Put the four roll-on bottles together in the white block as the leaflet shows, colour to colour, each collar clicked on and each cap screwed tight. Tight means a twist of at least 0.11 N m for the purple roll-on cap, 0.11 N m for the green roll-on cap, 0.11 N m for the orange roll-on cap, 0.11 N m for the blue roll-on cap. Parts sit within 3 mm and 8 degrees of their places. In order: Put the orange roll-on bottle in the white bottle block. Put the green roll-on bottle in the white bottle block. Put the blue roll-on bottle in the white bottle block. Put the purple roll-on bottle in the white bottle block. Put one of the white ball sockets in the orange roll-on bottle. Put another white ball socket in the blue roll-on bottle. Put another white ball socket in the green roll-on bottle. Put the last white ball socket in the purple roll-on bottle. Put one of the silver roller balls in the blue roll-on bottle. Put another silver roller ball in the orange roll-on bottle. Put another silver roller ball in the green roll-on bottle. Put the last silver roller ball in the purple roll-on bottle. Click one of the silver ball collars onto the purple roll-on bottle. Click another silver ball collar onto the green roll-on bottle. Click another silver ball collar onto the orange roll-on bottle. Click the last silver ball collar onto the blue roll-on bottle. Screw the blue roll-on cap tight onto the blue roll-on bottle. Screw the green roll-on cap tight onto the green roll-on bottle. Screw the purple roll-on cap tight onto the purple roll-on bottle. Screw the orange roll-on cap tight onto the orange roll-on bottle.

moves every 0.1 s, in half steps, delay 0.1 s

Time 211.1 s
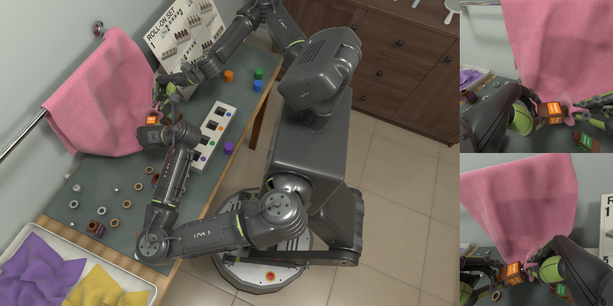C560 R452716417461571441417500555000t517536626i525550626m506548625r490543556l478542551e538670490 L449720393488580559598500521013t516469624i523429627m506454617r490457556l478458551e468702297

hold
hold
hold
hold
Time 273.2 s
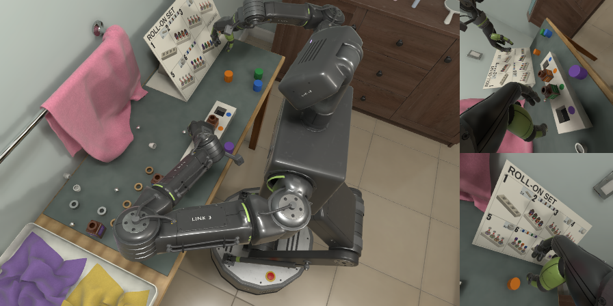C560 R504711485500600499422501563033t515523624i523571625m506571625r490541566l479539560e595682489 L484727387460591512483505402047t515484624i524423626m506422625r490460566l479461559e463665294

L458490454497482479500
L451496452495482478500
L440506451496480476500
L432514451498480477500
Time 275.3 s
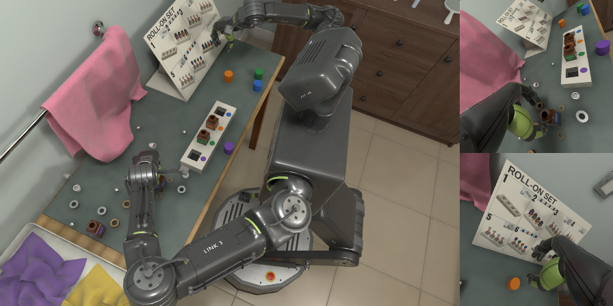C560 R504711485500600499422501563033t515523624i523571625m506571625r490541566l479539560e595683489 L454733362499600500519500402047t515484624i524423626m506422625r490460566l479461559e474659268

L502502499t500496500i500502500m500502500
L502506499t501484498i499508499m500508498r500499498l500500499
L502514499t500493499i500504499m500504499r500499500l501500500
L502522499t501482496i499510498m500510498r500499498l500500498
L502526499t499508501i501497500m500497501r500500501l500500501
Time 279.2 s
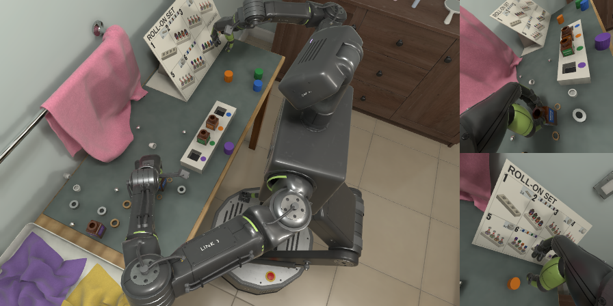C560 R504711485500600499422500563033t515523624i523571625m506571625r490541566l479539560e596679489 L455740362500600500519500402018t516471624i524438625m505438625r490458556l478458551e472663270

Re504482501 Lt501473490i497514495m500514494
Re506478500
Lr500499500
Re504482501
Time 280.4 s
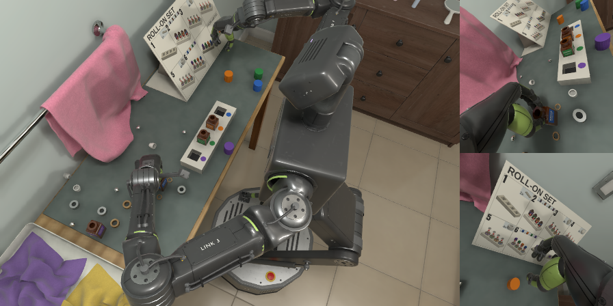C560 R504711485500600499422500563033t515523624i523571625m506571625r490541566l479539560e598666489 L455740362500600500519500402019t515471624i524438625m507437625r490457556l478458551e472662270

Re501476496 Lt502471488i497515494m499516492
Re501472496 Lt503467486i497517493m499518491
Lt502473490i497514495m500515493
hold
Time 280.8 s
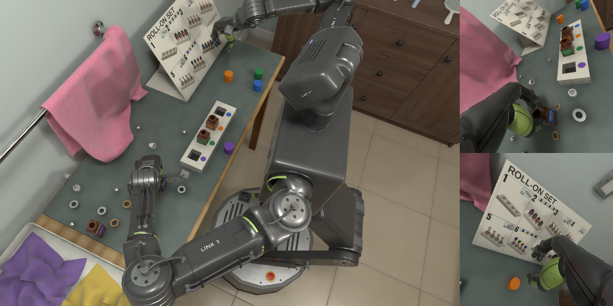C560 R504711485500600500422501563033t515523624i523571625m506571625r490541566l479539560e598661488 L455740362500600500519500402018t515471624i524439625m505437625r490457556l478458551e472663269

hold
L502490499t503471488i497515494m500516492
L502478499t502473490i498514495m499515493
L501458502
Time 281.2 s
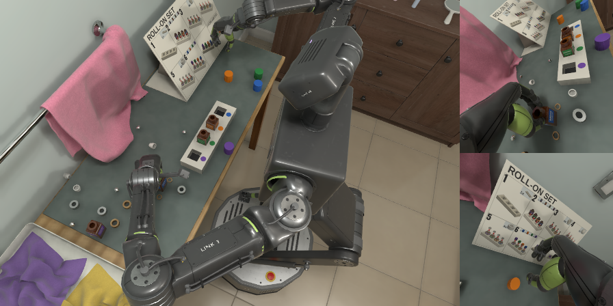C560 R504711485500600499422501563033t515523624i523571625m506571625r490541566l479539560e598660488 L455739362500600500519500402018t515471624i524439625m506437625r490457556l478458551e472663269

L504444509500502500500
L512448534t503471488i497514494m500516492e492470525
L522464559500502500500t504467486i496516493m501518491
L525476577500504500500t504464484i496518493m501520490
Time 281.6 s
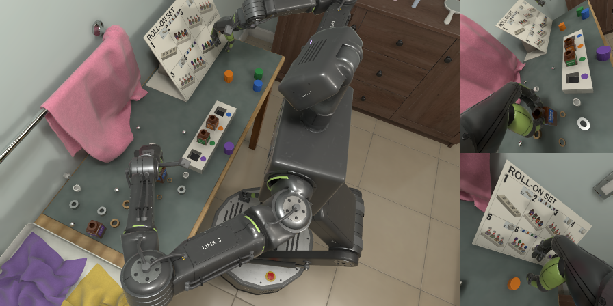C560 R504711484500600500422500563033t515523624i523571625m506571625r490541566l479539560e598660488 L456729367500600500518500402017t515471624i525440625m505438625r490457556l478458551e472658271

L524482581t505462482i496518492m500521489e472480575
L529486580500504500500
L531484578
L532484576502504501500
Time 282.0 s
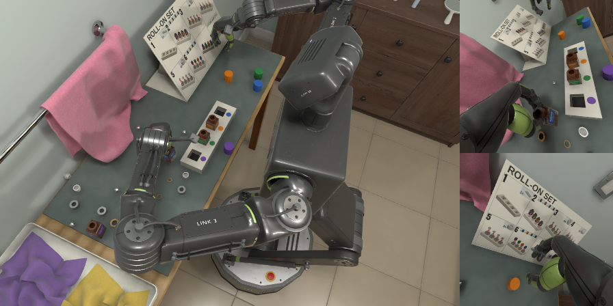C560 R504711485500600499422501563033t515523624i523571625m506571625r490541566l479539560e598660488 L462726385500600499515499401018t514472624i526440624m510437625r490457556l478458551e466654287

L527486577e490488580
L531492580502504501500
L535496581t507461481i495517493
L535496579500504500500
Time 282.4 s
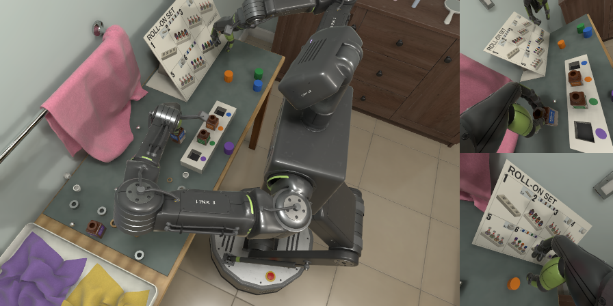C560 R504711485500600499422501563033t515523624i523571625m506571625r490541566l479539560e598660488 L468724403500600500513500401018t514472624i526440624m510437625r490457556l478458551e464652304

L536494577e505498582
L536494576502502501500
L534492575502504501500
L536492576502504501500e519502579
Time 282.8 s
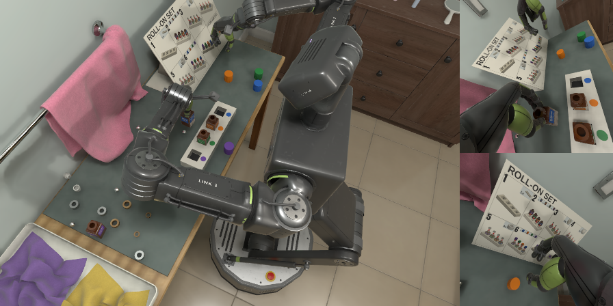C560 R504711485500600499422501563033t515523624i523571625m506571625r490541566l479539560e598660488 L476723420501600500511500401018t515472624i525440625m510437625r490457556l478458551e464653322

L543492573502504501500e519512577
L553498566e516536566
Re502494499 L563504552499502502500e514552557
L573506529499502502500t507461481m495522488e510558542
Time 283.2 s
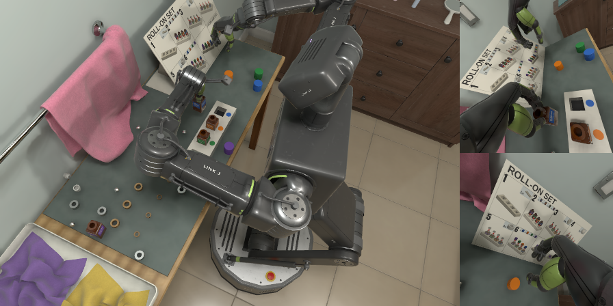C560 R504711485500600499422501563033t515523624i523571625m506571625r490541566l479539560e598660488 L486723436501600500508500400018t515472624i525440625m510437625r490457556l478458551e468657338

L579506512502502501500e507562529
L572516500e507568522
L559524497502502501500e508568517
L534524496e508556510
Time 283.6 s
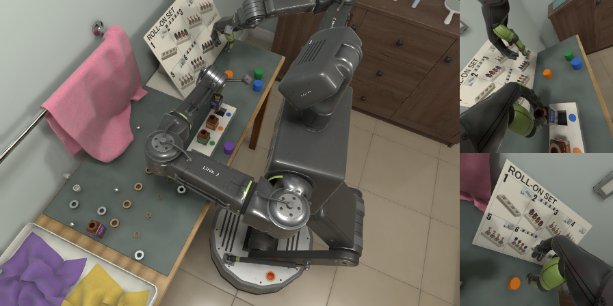C560 R504711485500600499422501563033t515523624i523571625m506571625r490541566l479539560e598661488 L501726439500600500507500400019t518473624i525439625m511438624r490457556l478458551e470670345

L514520495
L503512495
hold
hold
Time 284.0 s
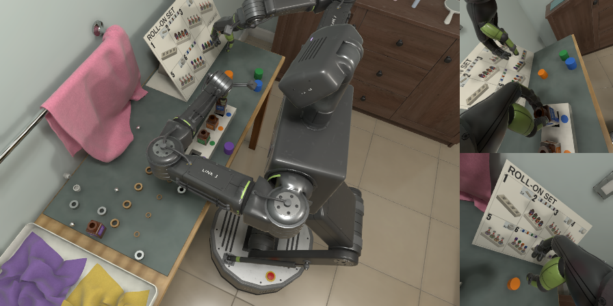C560 R504711485500600499422501563033t515523624i523571625m506571625r490541566l479539560e598659488 L504730439500600500506500400018t522472624i524440625m510439624r490457556l478458551e470678346

Lt498460481
hold
hold
L501498498500502500500
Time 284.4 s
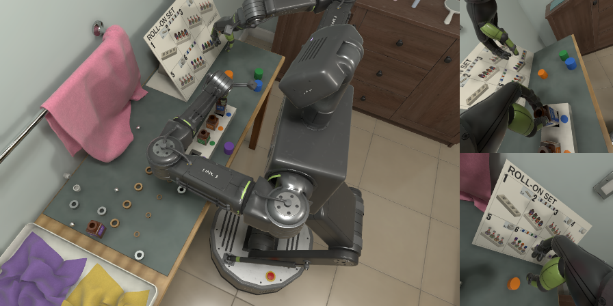C560 R504711485500600499422501563033t515523624i523571625m506571625r490541566l479539560e598659488 L504730439500600500506500400018t522472624i524440625m510439624r490457556l478458551e470678346

L501498498500506500500
L501498498500510500500t497460481i497517493
L499498498500514500500
L499500498500518500500
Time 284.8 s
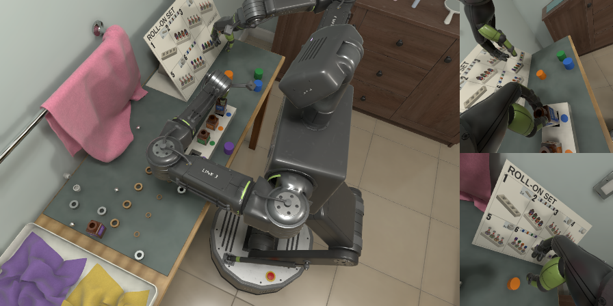C560 R504711485500600499422501563033t515523624i523571625m506571625r490541566l479539560e598659488 L504730439500600500501500400018t521472624i524440625m510439624r490457556l478458551e470678345

L501500498500522500500
L501500498500522500500
L501498498502518501500t498460481i497516494
L501496498502512501500
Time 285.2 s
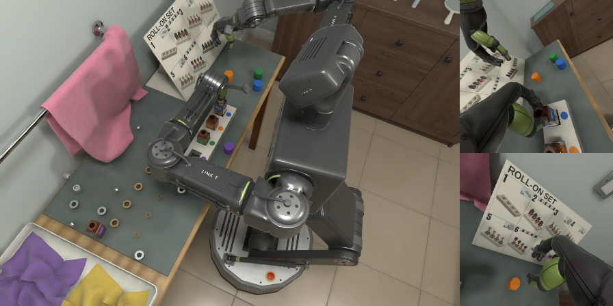C560 R504711485500600499422501563033t515523624i523571625m506571625r490541566l479539560e598659488 L504731439500600500485500401018t520472624i524440625m510439624r490457556l478458551e470679345

L501496498500506500500
L501498496
L501498496500502500500i497514494m495522488
hold
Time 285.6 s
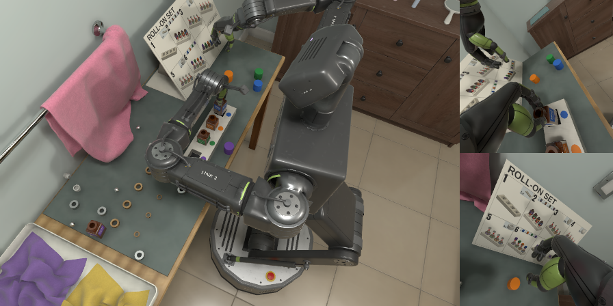C560 R504711485500600499422501563033t515523624i523571625m506571625r490541566l479539560e598659488 L504731439500600500481500402018t518472624i525440625m510438624r490457556l478458551e470679344

hold
Lt500462482i497512495m500520490
hold
Lt499466484i497511495m503518491
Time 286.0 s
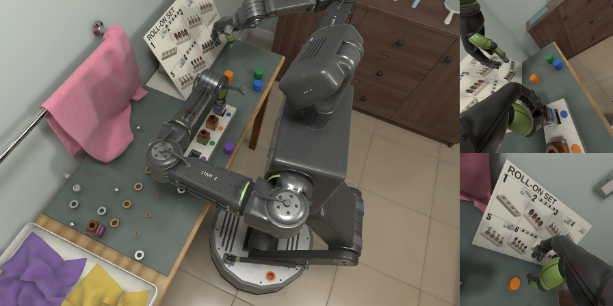C560 R504711485500600499422501563033t515523624i523571625m506571625r490541566l479539560e598659488 L504731439500600500480500402015t517469624i525441624m500439624r490457556l478458551e470679344

L505496497t498473489i497510496m506514494
L507496498t497478491i497509497m506512495
L509498498t497481493i497508498
L509498498t499483494i497506498
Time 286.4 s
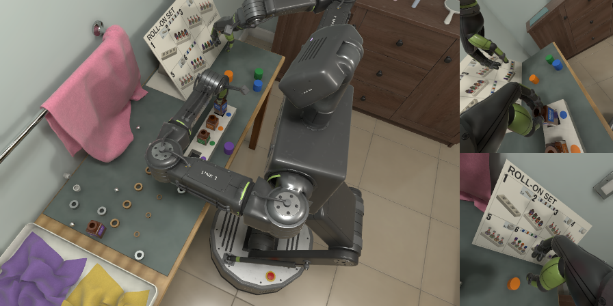C560 R504711485500600499422501563033t515523624i523571625m506571625r490541566l479539560e598659488 L504731439500600500481500402016t513468623i526440624m505434626r490457556l478458551e470679344

Lt502485495m500516493
Li498504499
Lt504485495i498503499m500515493
Lt504486496
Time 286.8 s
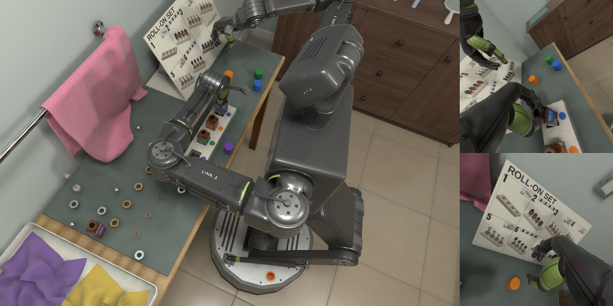C560 R504711485500600499422501563033t515523624i523571625m506571625r490541566l479539560e598659488 L505731439500600500481500402017t512469623i525441625m504434626r490457556l478458551e470679345

Lm501514494
hold
Lm501515494
hold
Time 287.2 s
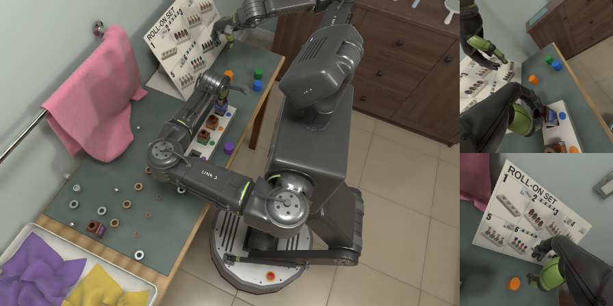C560 R504711485500600499422501563033t515523624i523571625m506571625r490541566l479539560e598659488 L505731439500600500481500402017t514470624i525440625m504435625r490457556l478458551e470679345

Lt501486496
L501498498500498500500i498505498m501513494
L501498498502494501500
L503498497504490501500
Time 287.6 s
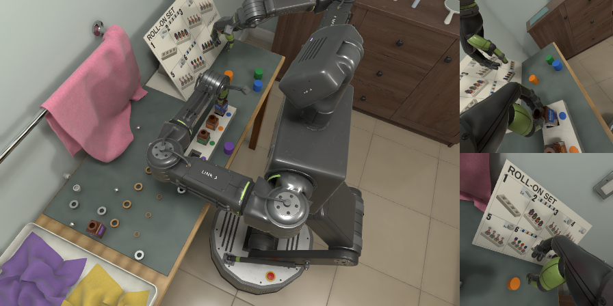C560 R504711485500600499422501563033t515523624i523571625m506571625r490541566l479539560e598659488 L505731439500600500482500402018t514471624i525440625m505436625r490457556l478458551e470679345

L503496495504486501500
L502496494506482502500e501518498
L502496494507478504500e503534497
L501498496505480503500
